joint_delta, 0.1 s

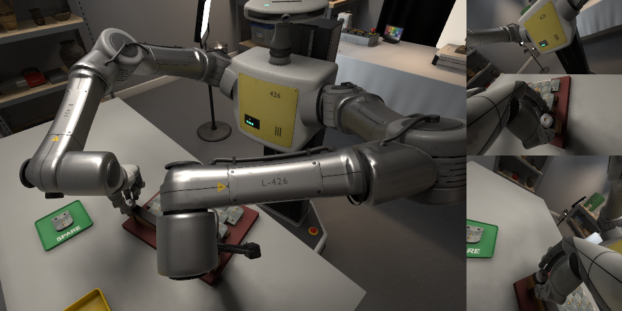R joints 114 28 -118 60 -48 109 -6, 607 -82 81, -1 0 -100, -71 -70 0, 32, tips 15 26 134, 26 75 136, 7 75 136, -11 43 71. L joints 102 59 -90 91 147 -83 -89, 578 171 82, -1 0 -100, 71 70 0, 33, tips 15 -27 134, 25 -75 135, 7 -76 136, -11 -44 71. Torso joints 556. Base. Camera 771 408 589, -58 -50 -64, -63 78 -4

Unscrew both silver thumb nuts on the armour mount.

R501501500502500500501499t500500500i500500500m500500500r500500499 L501500500501499500501501t500499500i500499501m500501499r500500500 B500500500
